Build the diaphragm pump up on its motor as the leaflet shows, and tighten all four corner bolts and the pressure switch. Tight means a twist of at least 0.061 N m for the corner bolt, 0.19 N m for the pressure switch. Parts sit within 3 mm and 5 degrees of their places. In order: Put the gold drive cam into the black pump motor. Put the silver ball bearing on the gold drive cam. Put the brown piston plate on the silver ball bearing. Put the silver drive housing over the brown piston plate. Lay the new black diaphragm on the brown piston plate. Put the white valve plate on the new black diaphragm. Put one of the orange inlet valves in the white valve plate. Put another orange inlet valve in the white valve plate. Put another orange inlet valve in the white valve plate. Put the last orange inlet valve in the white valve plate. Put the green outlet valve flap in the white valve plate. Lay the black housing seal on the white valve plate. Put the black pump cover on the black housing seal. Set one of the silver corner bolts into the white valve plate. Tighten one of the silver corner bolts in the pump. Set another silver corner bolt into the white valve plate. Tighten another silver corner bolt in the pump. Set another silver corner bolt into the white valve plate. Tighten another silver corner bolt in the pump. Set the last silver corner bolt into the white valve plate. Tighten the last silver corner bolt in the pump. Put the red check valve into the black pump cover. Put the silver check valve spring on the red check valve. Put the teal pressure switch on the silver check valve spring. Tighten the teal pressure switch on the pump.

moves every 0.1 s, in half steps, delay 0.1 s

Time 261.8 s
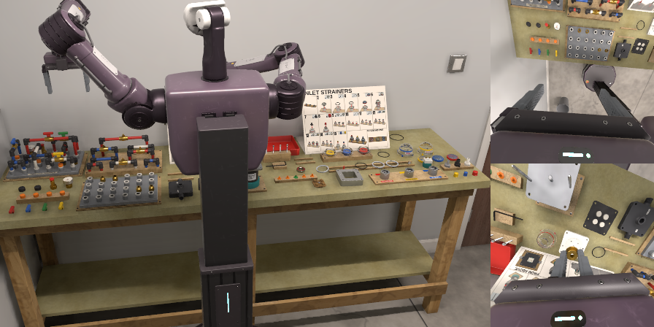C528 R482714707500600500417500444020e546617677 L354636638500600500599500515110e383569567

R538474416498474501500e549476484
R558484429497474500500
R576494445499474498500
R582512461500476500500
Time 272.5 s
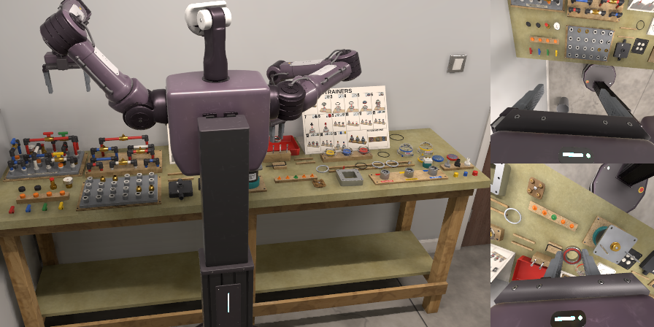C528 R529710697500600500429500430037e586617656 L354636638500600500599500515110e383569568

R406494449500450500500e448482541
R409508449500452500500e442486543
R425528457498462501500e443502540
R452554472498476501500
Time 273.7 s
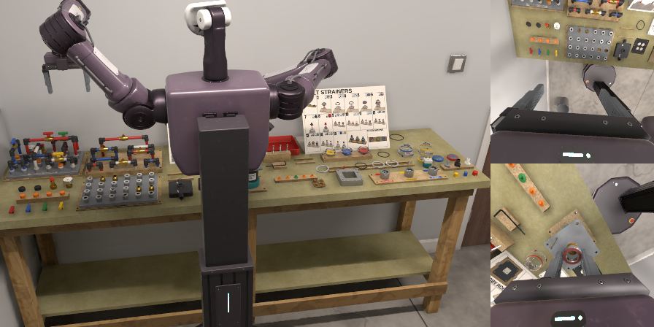C528 R506724685500600500463500407037e570621669 L354636638500600500599500515110e383569568

R502506496
R502510496
R503510498
R503510498500500500500
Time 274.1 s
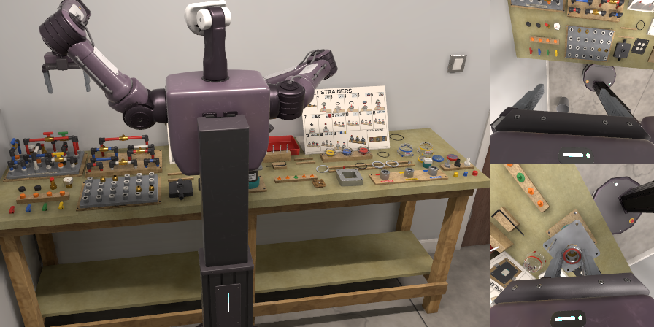C528 R506726685500600500463500407037e570622669 L354636638500600500599500515110e383569568

R502510499
R500510497
R500508497
R502508496
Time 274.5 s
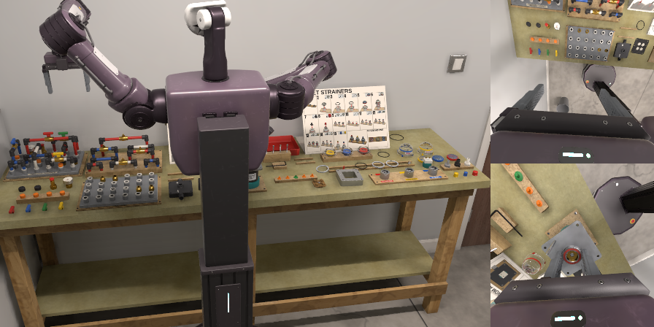C528 R506729685500600500463500407037e569624670 L354636638500600500599500515110e383569568

R502510496
R502508496
hold
hold
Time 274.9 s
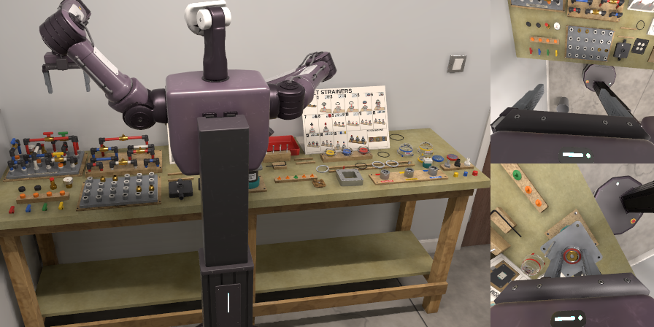C528 R506729685500600500463500407037e569624670 L354636638500600500599500515110e383569568

hold
R502502496
R503502498500500500514
R503500498500500500511
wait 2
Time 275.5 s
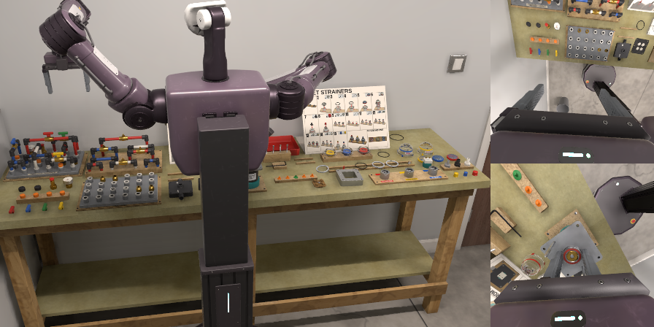C528 R506730685500600500463500407048e569624670 L354636638500600500599500515110e383569568

R502496499
R500478497
R500454497500500500518e502472496
R502428499e510458490
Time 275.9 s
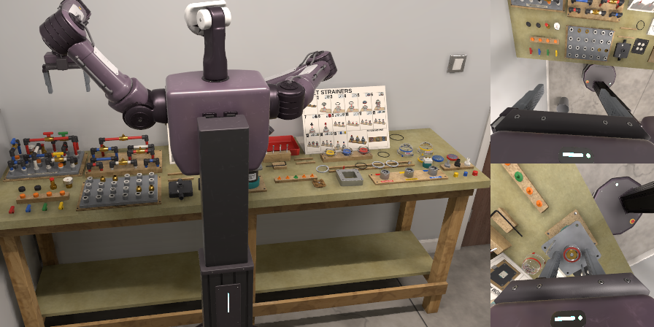C528 R506725685500600500463500407048e570621669 L354636638500600500599500515110e383569568

R507410499500502500500e515456483
R522408498500510500500e530460474
R540416499500516500500e540456463
R567442498498526501500e553466451
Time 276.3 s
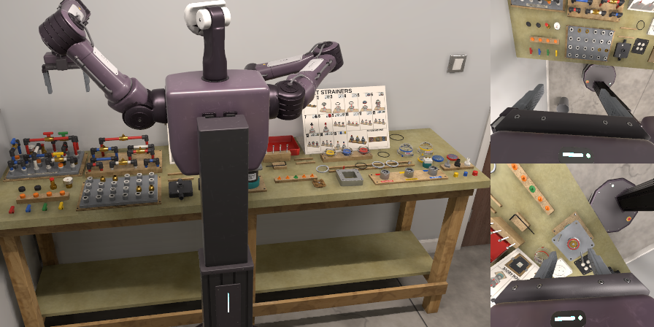C528 R510705685500600501457501410066e577611663 L354636638500600500599500515110e383569568

R588468499497536500500e565490444
R601488499499540498500e570514440
R603502498500542500500e569528436
R601516499500542500500e559530436
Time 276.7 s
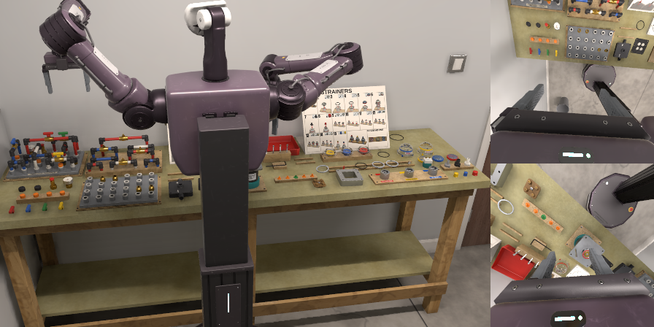C528 R531702685499600500432499426066e592613648 L354636638500600500599500515110e383569568

R597526500499540498500
R590540501499536498500
R584554500502534499500
R578564499502532499500
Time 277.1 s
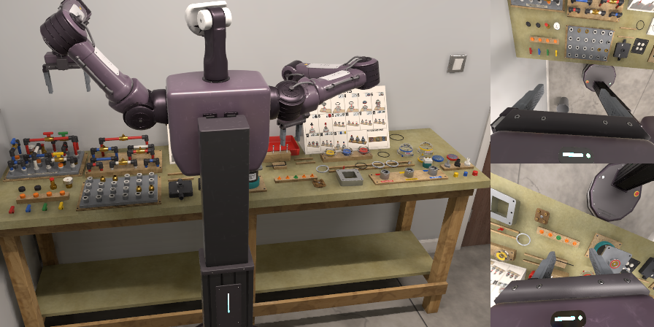C528 R551711685499600500414499449066e602622636 L354636638500600500599500515110e383569568

R576570499500530500500
R573572499500530500500
R573570499502530499500
R573570499502530499500e506526482 Le498498504
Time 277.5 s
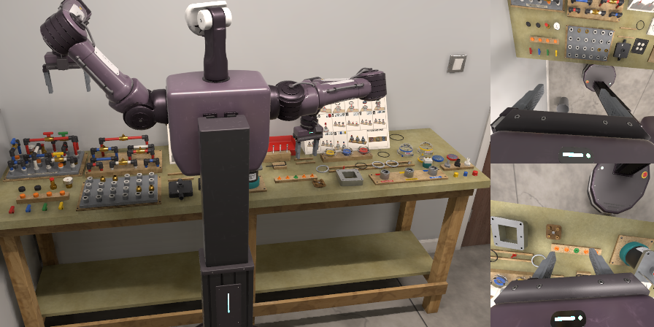C528 R568727685499600500405499470066e605628629 L355636638500600500599500515110e383569568

R571572500502528499500
R549578497502518499500
R522578498502510499500
R506566498
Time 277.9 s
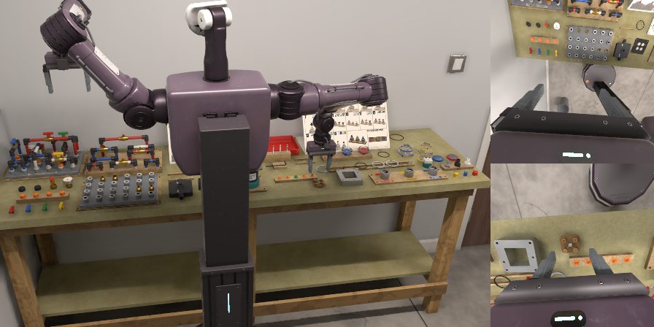C528 R579744685500600500401500485066e604632630 L355636638500600500599500515110e383569568

R500546500
R499522498
R498504497
hold
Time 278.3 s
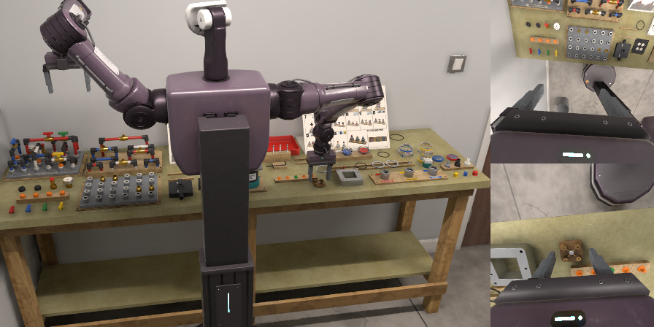C528 R579751685500600500401500485066e603633633 L354636638500600500599500515110e383569568

hold
hold
hold
R498500501
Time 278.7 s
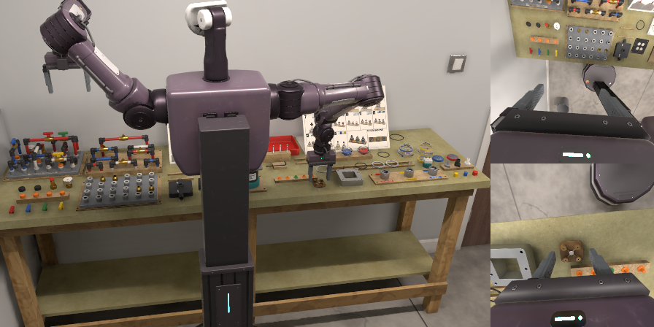C528 R579751685500600500401500485066e603633633 L355636638500600500599500515110e383569568

hold
R499498498
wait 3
R502500499
R502504499
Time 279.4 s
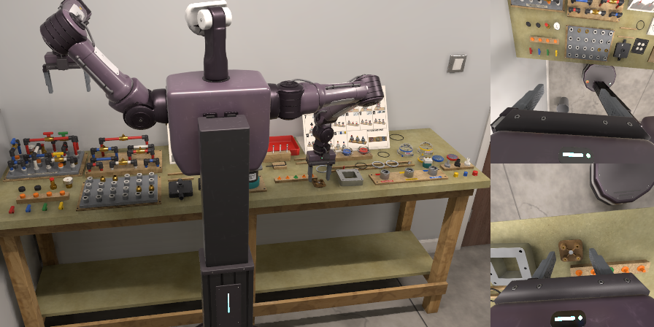C528 R579751685500600500401500485066e603633634 L355636638500600500599500515110e383569568

R502508499
R502510499
R502512499
R499510498
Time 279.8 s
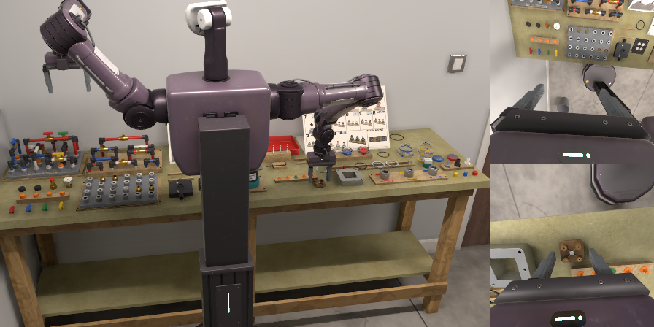C528 R579753686500600500401500485066e602634635 L355636638500600500599500515110e383569568

R499508498e497508505
R502508499e498512501
R502510496e498510501
R500508497e497508505
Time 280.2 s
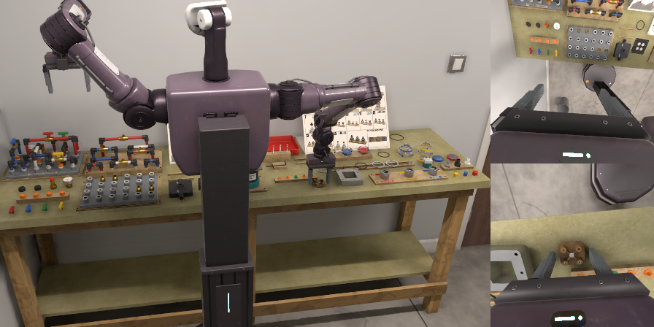C528 R580755686500600500401500485066e602635635 L354636638500600500599500515110e383569568

R500506500e497506505
hold
hold
hold
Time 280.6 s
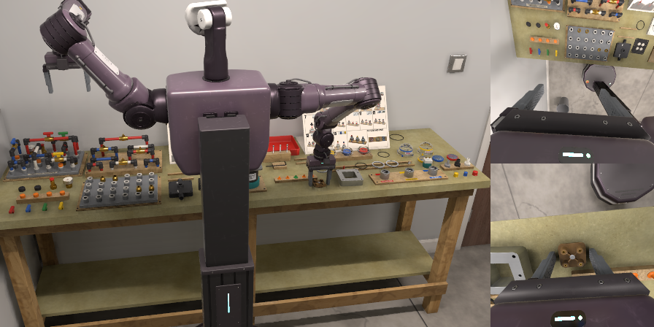C528 R580757686500600500401500485066e602636636 L355636638500600500599500515110e383569568

hold
hold
R499498496
hold
R500498497
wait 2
R500498497500500500460
R500498497500500500460
R499498498500500500460
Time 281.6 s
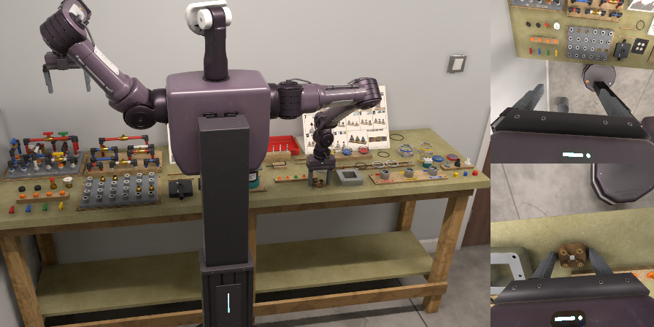C528 R580756686500600500401500485066e602636635 L355636638500600500599500515110e383569568

hold
R502500499500500500460
R500500497500500500490
R499486498500500500490
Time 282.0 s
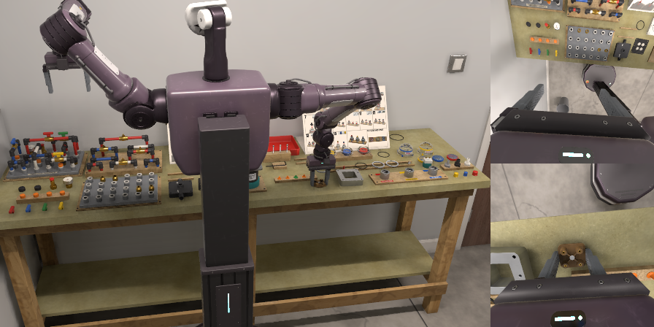C528 R580756686500600500401500485050e602636635 L354636638500600500599500515110e383569568

R499462498500500500490
R496434501500498500500
R492410499500494500500
R476400499500484500500
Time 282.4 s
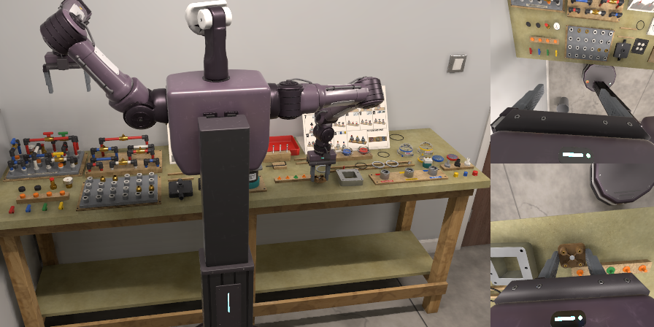C528 R579746686500600500401500484050e605633629 L355636638500600500599500515110e383569568

R456404496500472500500
R436416497498460501500
R419428497498452501500
R408434499499446498500
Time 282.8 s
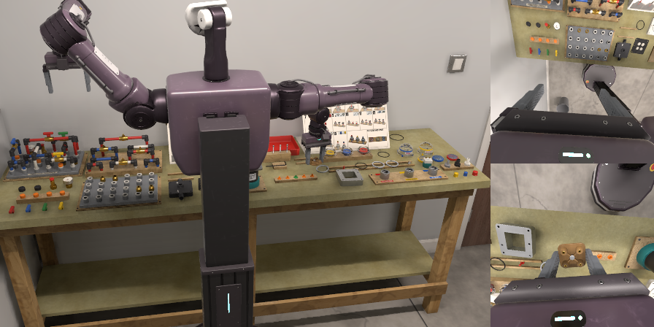C528 R568726686499600500408500461050e605631628 L355636638500600500599500515110e383569568

R406438500499444498500
R406444497500444500500e472478558 Le500500503
R404450494500442500500e465468563
R403460493498440501500e459460568
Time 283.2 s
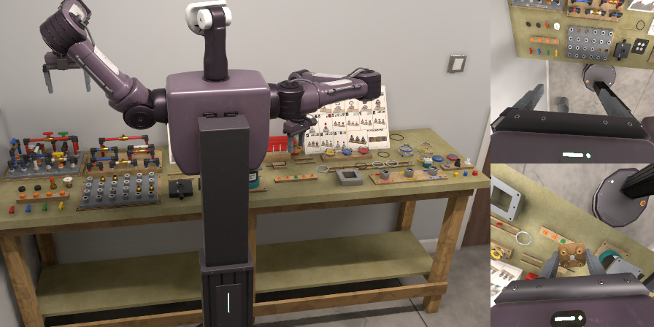C528 R547713686500600500433500426050e599626641 L354636638500600500599500515110e383569568

R403476493498440501500e444448572
R401488497501440502500e434450572
R404494497500440500500e428466570
R405500496500442500500e427480565
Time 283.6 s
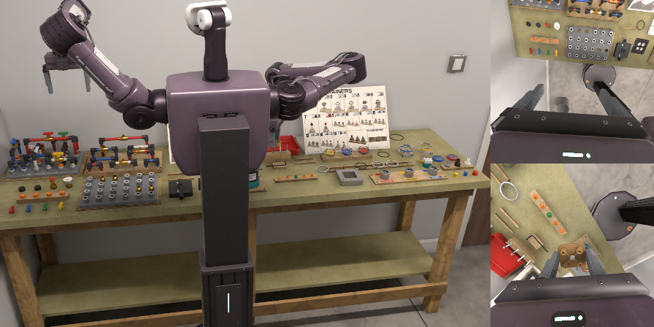C528 R526708686500600500474500404050e586616657 L354636638500600500599500515110e383569568

R409510495501444502500e428490557
R428528496500456503500
R456556496500474503500
R480566498501486502500
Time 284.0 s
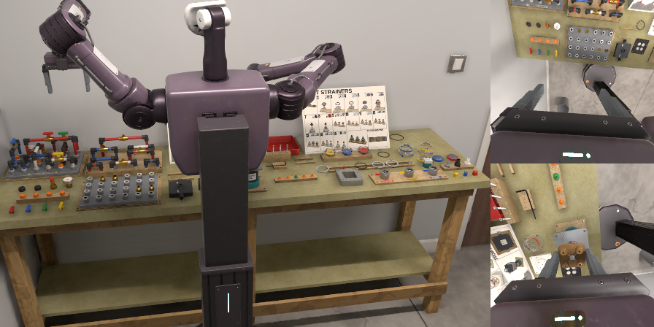C528 R507713685500600500511500401050e572617667 L354636638500600500599500515110e383569568

R496558498
R503538498
R503516498
hold
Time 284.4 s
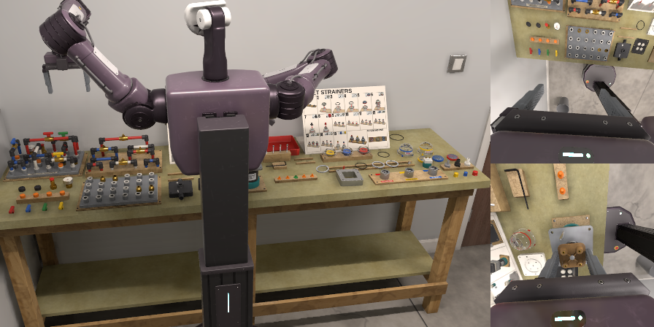C528 R506724685500600500515500401050e570622669 L354636638500600500599500515110e383569568

hold
hold
R503500498
R504504499
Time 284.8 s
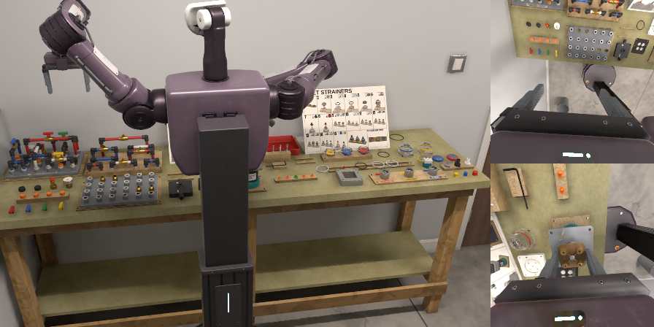C528 R506724685500600500515500401050e570622669 L354636638500600500599500515110e383569568

R504508499
R503510498
R503510498
R502510499
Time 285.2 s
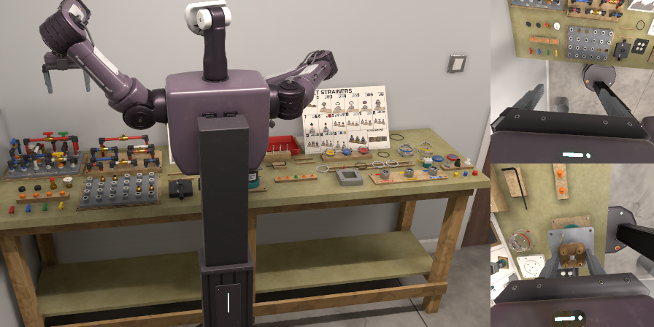C528 R506726685500600500515500401050e570623669 L354636638500600500599500515110e383569568

R502510499
R503508498
R502506496
hold
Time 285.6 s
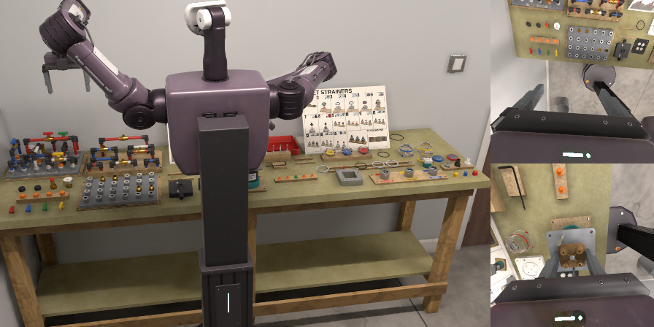C528 R506728685500600500515500401050e570624670 L354636638500600500599500515110e383569568

hold
hold
R502502499
R502500499500500500514
R502500499500500500511
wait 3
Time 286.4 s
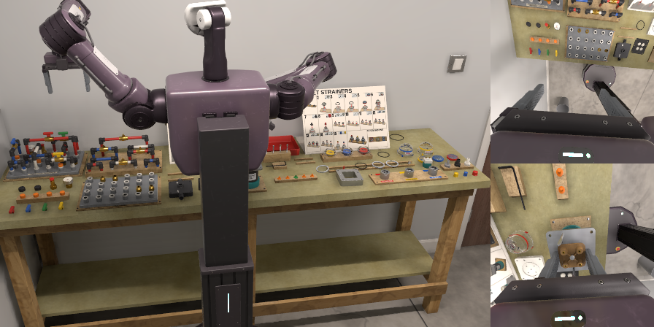C528 R506728685500600500515500401055e569624670 L354636638500600500599500515110e383569568

hold
R503496498
R502476496
R502452496500500500540
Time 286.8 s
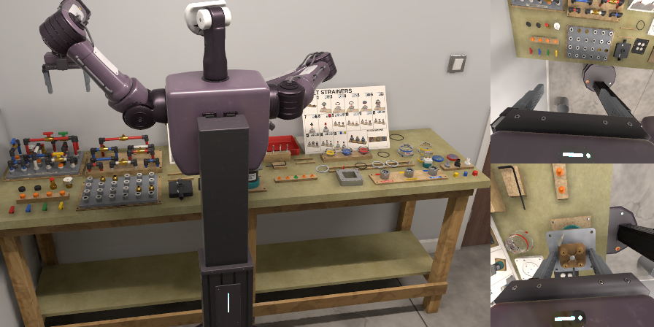C528 R506728685500600500515500401061e570623669 L354636638500600500599500515110e383569568

R506428498500500500540
R510414497500498500540
R527420499500490500540e527450473
R547440501500482500540e534452466
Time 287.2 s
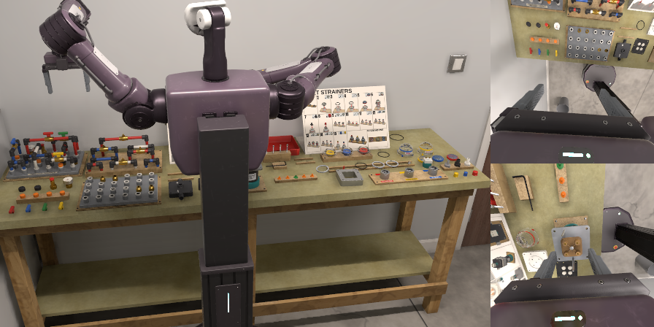C528 R508712685500600500516500401075e575615665 L354636638500600500599500515110e383569568

R569472507500472500528e549480459
R589504509500464500500e560508453
R599522509500462500500e562520449
R600528508500462500500e556528448
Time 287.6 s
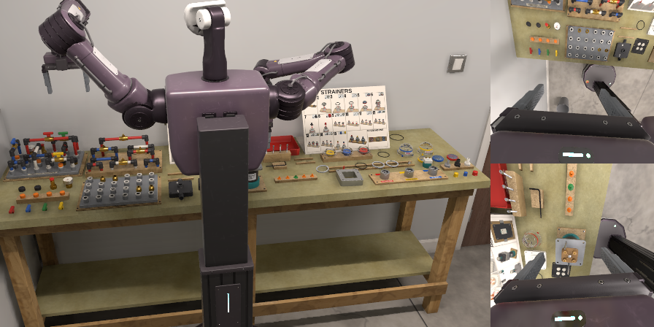C528 R524708687500600500539501408110e588614654 L354636638500600500599500515110e383569568

R599530506500460500500
R597528507500460500500
R599528509502460499500
R600530510502460499500
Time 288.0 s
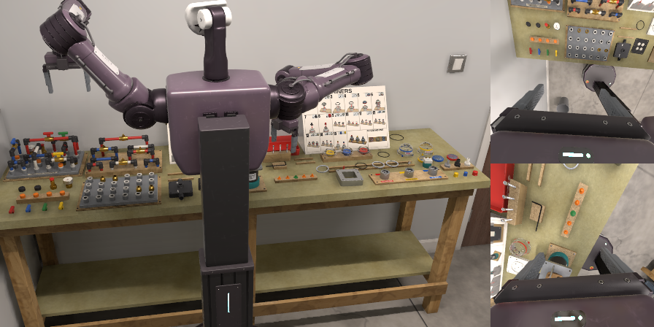C528 R548715689499600500567501426110e599621641 L354636638500600500599500515110e383569568

R598532512500460497500
R598534512500460497500
R598532512500460500500e518528468
R597532510500460500500e516528472
